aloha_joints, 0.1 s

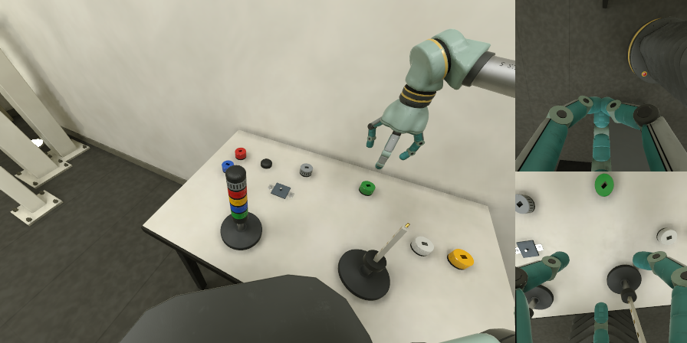R joints 112 64 -109 94 -116 111 -22, 479 -423 1011, 0 0 -100, -97 -25 0, 81, tips 0 -49 146, 42 24 146, -41 24 146. L joints 122 78 -91 120 -128 147 -103, 329 403 1112, 0 1 -100, 0 -100 -1, 0, tips 0 6 146, 5 -2 147, -5 -2 146. Torso joints 353. Base. Head -10 45. Camera 105 -14 1390, 69 -12 -71, -18 -98 0
[2.138, 1.353, -1.595, 2.099, -2.228, 2.570, -1.794, 0.00, 0.000, 0.006, 0.146, 0.005, -0.002, 0.147, -0.005, -0.002, 0.146, 1.963, 1.109, -1.899, 1.634, -2.020, 1.929, -0.383, 0.57, 0.000, -0.049, 0.146, 0.042, 0.024, 0.146, -0.041, 0.024, 0.146, 0.353, 0.000, 0.000, 0.000, -0.176, 0.787]

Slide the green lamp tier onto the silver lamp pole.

[2.138, 1.353, -1.596, 2.098, -2.228, 2.570, -1.795, 0.35, 0.000, -0.025, 0.122, -0.033, 0.019, 0.106, 0.032, 0.019, 0.107, 1.858, 1.081, -1.899, 1.463, -2.012, 1.825, -0.421, 0.57, 0.000, -0.049, 0.146, 0.042, 0.024, 0.146, -0.042, 0.024, 0.146, 0.353, 0.000, 0.000, 0.000, -0.174, 0.787]
